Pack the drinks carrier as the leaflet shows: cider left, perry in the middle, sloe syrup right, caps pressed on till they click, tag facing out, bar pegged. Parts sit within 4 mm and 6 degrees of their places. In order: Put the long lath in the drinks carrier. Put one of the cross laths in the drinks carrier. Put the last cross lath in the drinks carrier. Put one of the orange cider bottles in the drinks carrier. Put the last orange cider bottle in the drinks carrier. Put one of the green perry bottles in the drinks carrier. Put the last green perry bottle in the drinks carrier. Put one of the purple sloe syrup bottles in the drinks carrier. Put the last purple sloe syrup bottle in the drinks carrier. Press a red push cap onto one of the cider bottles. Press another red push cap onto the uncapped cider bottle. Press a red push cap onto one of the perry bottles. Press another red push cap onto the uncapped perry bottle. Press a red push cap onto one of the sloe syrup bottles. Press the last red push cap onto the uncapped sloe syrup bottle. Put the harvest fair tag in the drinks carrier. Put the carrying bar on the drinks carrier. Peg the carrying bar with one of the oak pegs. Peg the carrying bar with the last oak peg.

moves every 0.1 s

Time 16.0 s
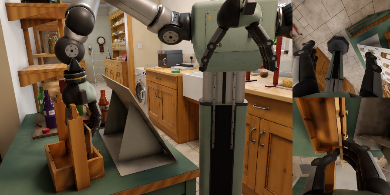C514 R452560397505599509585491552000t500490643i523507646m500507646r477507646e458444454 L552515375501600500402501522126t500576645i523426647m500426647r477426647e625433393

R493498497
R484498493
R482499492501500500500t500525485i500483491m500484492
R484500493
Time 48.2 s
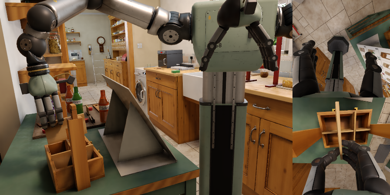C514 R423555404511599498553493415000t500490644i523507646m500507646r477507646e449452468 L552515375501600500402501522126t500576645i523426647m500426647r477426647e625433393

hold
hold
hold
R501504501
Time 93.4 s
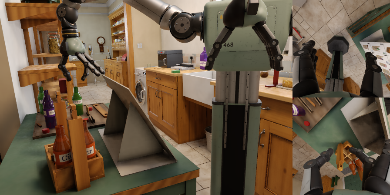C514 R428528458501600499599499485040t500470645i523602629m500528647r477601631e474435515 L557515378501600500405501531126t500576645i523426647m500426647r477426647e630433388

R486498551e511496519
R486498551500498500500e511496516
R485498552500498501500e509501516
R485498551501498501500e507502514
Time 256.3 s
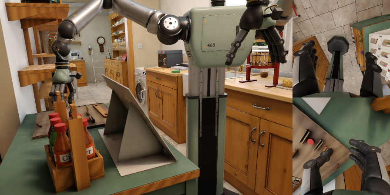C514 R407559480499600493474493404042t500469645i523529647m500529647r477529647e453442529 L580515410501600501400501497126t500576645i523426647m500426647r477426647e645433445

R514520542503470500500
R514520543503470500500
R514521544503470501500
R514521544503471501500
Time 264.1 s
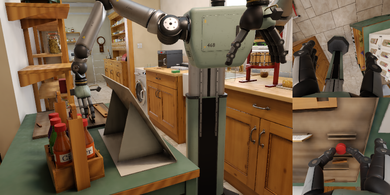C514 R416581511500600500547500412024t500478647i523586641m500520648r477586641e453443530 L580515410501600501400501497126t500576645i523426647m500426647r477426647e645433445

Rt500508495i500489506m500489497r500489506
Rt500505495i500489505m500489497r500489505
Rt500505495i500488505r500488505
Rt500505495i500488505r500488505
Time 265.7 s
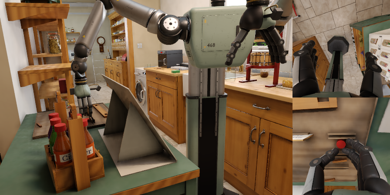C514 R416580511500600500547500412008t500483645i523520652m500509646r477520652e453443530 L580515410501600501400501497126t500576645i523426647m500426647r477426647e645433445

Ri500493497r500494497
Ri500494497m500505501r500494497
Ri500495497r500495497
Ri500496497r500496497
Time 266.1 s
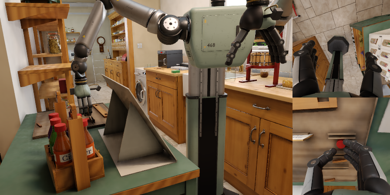C514 R416580511500600500547500412017t500479645i523512647m500514647r477512648e453443530 L580515410501600501400501497126t500576645i523426647m500426647r477426647e645433445

hold
Ri500499499r500499499
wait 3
Rt500488500i500510500m500510500r500510500
Ri500514502r500514502
Rt500490500i500519504m500511500r500519504
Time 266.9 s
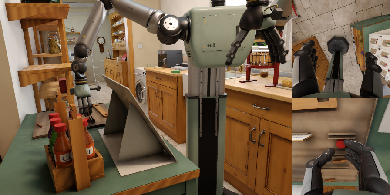C514 R416580511500600500547500412031t500472645i523518647m500521647r477518647e453443530 L580515410501600501400501497126t500576645i523426647m500426647r477426647e645433445

Ri500519503m500511500r500519503
Ri500519502m500508500r500519502
Ri500519501r500519501
Ri500519499r500519499
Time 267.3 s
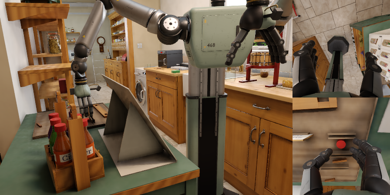C514 R416580511500600500547500412045t500467645i523541651m500531647r477541651e453443530 L580515410501600501400501497126t500576645i523426647m500426647r477426647e645433445

Ri500520498r500520498
Ri500520497r500520497
Ri500519496r500519496
Ri500519494r500519494
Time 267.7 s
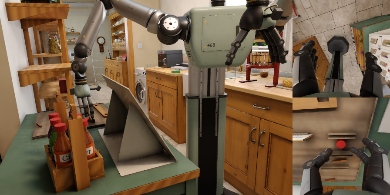C514 R416580511500600500547500412046t500467645i523565648m500531647r477565648e453443530 L580515410501600501400501497126t500576645i523426647m500426647r477426647e645433445

Ri500519493r500519493
Ri500507497r500507497
R502502501i500507497r500507497
R503506502499500501500i500507497r500507497
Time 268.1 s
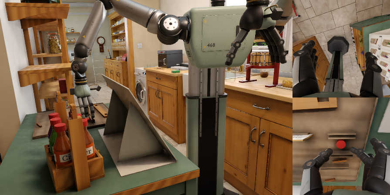C514 R416580511500600500547500412046t500467645i523580643m500531647r477580643e453443530 L580515410501600501400501497126t500576645i523426647m500426647r477426647e645433445

R503511502
R502514501i500507496r500507496
R502513501i500507496r500507496
R502511501i500507496r500507496
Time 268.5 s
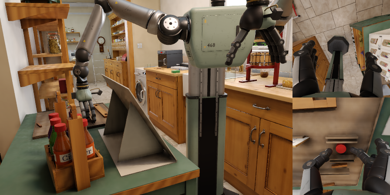C514 R417586511500600499547500412046t500467645i523589638m500531647r477589638e451447530 L580515410501600500400501497126t500576645i523426647m500426647r477426647e645433445

R501507501i500506496r500506496
R501504501i500506496r500506496
R501502501i500506495r500506495
R501500501i500505496r500506495
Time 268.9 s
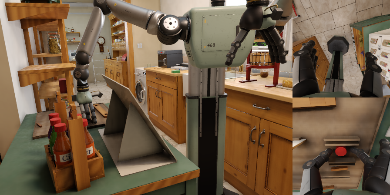C514 R417589511499600499547500412046t500467645i523597634m500531647r477597634e450449529 L580515410501600501400501497126t500576645i523426647m500426647r477426647e645433445

Ri500504497r500505496
Rr500503498
hold
R501500501i500502499r500502499
R501501501t500501499i500502498r500502498
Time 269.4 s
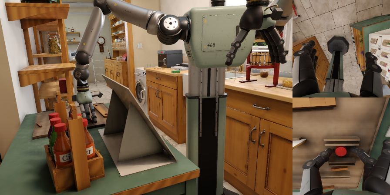C514 R417589511499600500547500412046t500467645i523601630m500531647r477602629e450449529 L580515410501600501400501497126t500576645i523426647m500426647r477426647e645433445

Ri500502498
Ri500502498
Ri500502498
Rt500499501
Ri500502498
R501499501t500498502m500499500
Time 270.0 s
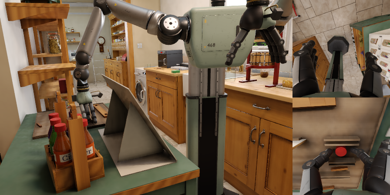C514 R417589511499600499547500412045t500468645i523601631m500531647r477604628e450449529 L580515410501600501400501497126t500576645i523426647m500426647r477426647e645433445

R501498501i500502498
R500498501i500502498
Rm500501500
Rm500501500
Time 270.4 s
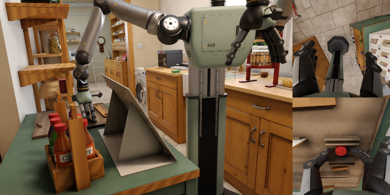C514 R417588511499600499547500412047t500466646i523600631m500531647r477604628e450449529 L580515410501600500400501497126t500576645i523426647m500426647r477426647e645433445

Rt500501499
Rm500496500
Rt500510499m500497501
Rt500508499
Rt500508500m500497501
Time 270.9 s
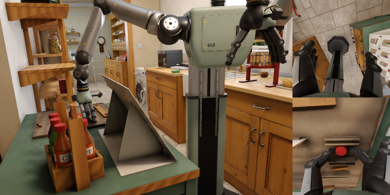C514 R417589511499600499547500412038t500473645i523600631m500529647r477604628e450449529 L580515410501600500400501497126t500576645i523426647m500426647r477426647e645433445

Rt500505500m500496500
Rm500496500
Rm500496500
Rm500496500
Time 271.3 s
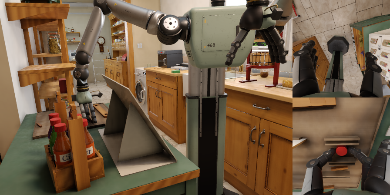C514 R417589511499600499547500412029t500477645i523600631m500524647r477604628e450449529 L580515410501600501400501497126t500576645i523426647m500426647r477426647e645433445

Rm500496500
Rm500495500
hold
Rt500501499m500495499
Rt500502499m500495499
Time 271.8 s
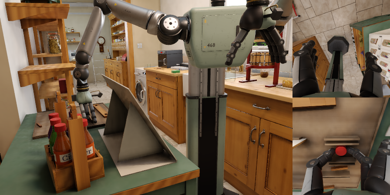C514 R417588511499600499547500412027t500476645i523600631m500521648r477604628e450448529 L580515410501600501400501497126t500576645i523426647m500426647r477426647e645433445

R501498501t500503499
R501496501t500504499
R501493501t500505499
R501489501t500506499
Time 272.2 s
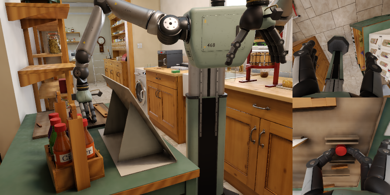C514 R417587511499600499547500412026t500477645i523600631m500521648r477604628e450447529 L580515410501600501400501497126t500576645i523426647m500426647r477426647e645433445

R501487501
R502487501
R501489501
R501494501
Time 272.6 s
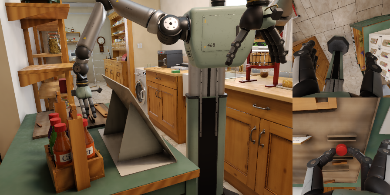C514 R417582511499600499547500412025t500478645i523600631m500522648r477604628e453444530 L580515410501600500400501497126t500576645i523426647m500426647r477426647e645433445

hold
hold
Rt500498500r500496504
Rt500497500i500496503r500494505
Rt500497500i500494505r500494505
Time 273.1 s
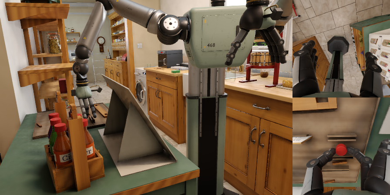C514 R417582511500600499547500412027t500476645i523599632m500521648r477601631e453443531 L580515410501600501400501497126t500576645i523426647m500426647r477426647e645433445

Ri500494505r500494505
Rt500501499i500494504r500494504
Rt500504499i500494504r500494504
Rt500507499i500494504r500494504
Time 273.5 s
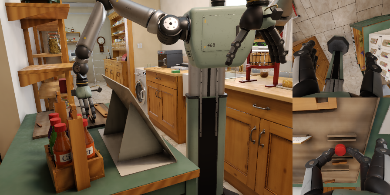C514 R417582511500600499547500412027t500475645i523590639m500519648r477593636e453443531 L580515410501600501400501497126t500576645i523426647m500426647r477426647e645433445

Rt500507499i500493504r500493504
Rt500507500i500493504r500493504
Rt500507500i500493504r500493504
Ri500493504r500493504
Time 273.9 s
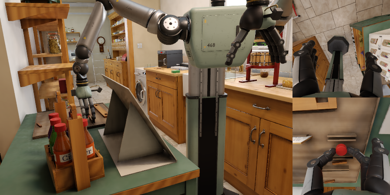C514 R417582511499600499547500412025t500478645i523582644m500521648r477586641e453443531 L580515410501600501400501497126t500576645i523426647m500426647r477426647e645433445

Rt500504499i500493504r500493504
Rt500498499i500481508r500481508
R501498501t500496498i500481507r500481507
R501496501t500495497i500480506r500481506
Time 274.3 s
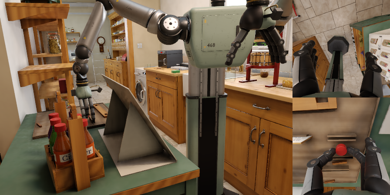C514 R417582511500600499547500412027t500476645i523566651m500521648r477569648e453443531 L580515410501600501400501497126t500576645i523426647m500426647r477426647e645433445

R501495501i500480504r500480504
R501496501t500500498i500480503r500480503
R501497501t500504500i500480502r500480502
hold
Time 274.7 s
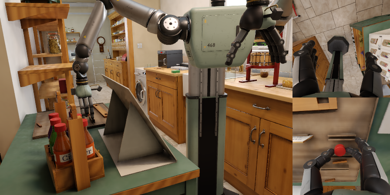C514 R417580511499600499547500412027t500474643i523543656m500518647r477546652e453442531 L580515410501600501400501497126t500576645i523426647m500426647r477426647e645433445

hold
hold
Rt500505501i500508498m500494499r500502498
Rt500508502i500495499m500490498r500481498
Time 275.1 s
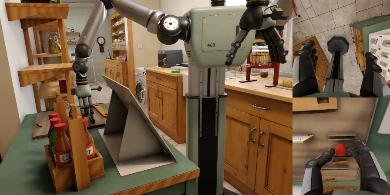C514 R417580511500600499547500412026t500475644i523537656m500519648r477539652e453442531 L580515410501600501400501497126t500576645i523426647m500426647r477426647e645433445

Rt500511502i500490499m500486496
Rt500513501i500486499m500483494r500481497
Rt500515498i500490498r500486496
Rt500516494i500493498r500489496
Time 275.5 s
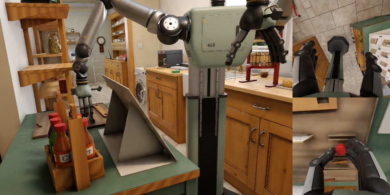C514 R417580511500600499547500412024t500477648i523526654m500519648r477518649e453442531 L580515410501600501400501497126t500576645i523426647m500426647r477426647e645433445

Rt500514492i500495497
Rt500508493i500495497
hold
hold
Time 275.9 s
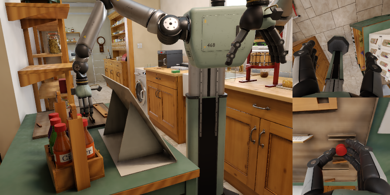C514 R417580511500600499547500412024t500478645i523519651m500520648r477512647e453442531 L580515410501600501400501497126t500576645i523426647m500426647r477426647e645433445

hold
hold
R502487497500495500500
R502475492500489500500
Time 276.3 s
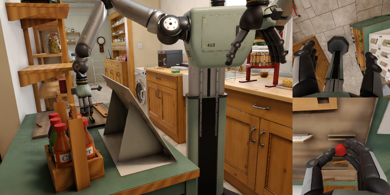C514 R417579511500600499550500413024t500477644i523518650m500519648r477512647e454441531 L579515410501600500400501497126t500576645i523426647m500426647r477426647e645433445

R504470481500484500500 L502499501
R507471468500479500500
R508471458500474500500
R508471454500472500500
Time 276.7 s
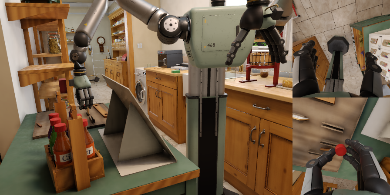C514 R419566498500600499574500433024t500477644i523518650m500519648r477511647e459432526 L580515410501600500400501497126t500576645i523426647m500426647r477426647e645433445

R508472453500471500500
R508472454500469500500
R508472456500469500500
R508472457500470500500
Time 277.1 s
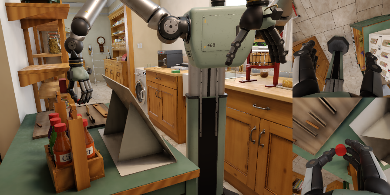C514 R423554477500600500596500472024t500477644i523518650m500519648r477511647e462426517 L580515410501600500400501497126t500576645i523426647m500426647r477426647e645433445

R508473457500469500500e506492479
R508474457499468500500e500500488
R508474458499469500500e495506494
R508472457499469500500e495505488
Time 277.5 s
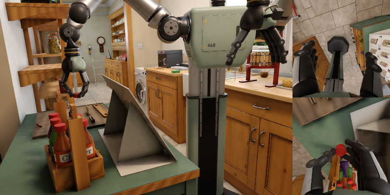C514 R427543458500600500598500520024t500477644i523518650m500519648r477511647e464425511 L580515410501600500400501497126t500576645i523426647m500426647r477426647e645433445

R508472456500470500500e497503481
R509472454500469501500e498503475
R509472454500470501500e501502471
R508473455500472500500e502502469
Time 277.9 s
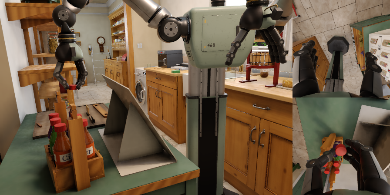C514 R431531438500600500579500561024t500477644i523518650m500519648r477511647e464425502 L580515410501600500400501497126t500576645i523426647m500426647r477426647e645433445

R508483460499476500500e503503468
R507497468499481500500e504504469
R505512477500484500500e501508473
R503524486500486501500
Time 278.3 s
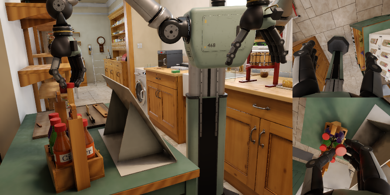C514 R434529423500600500556499583024t500477644i523518650m500519648r477511647e466427489 L580515410501600500400501497126t500576645i523426647m500426647r477426647e645433445

R501528494499490501500
R501524499499495500500
R501513501
hold
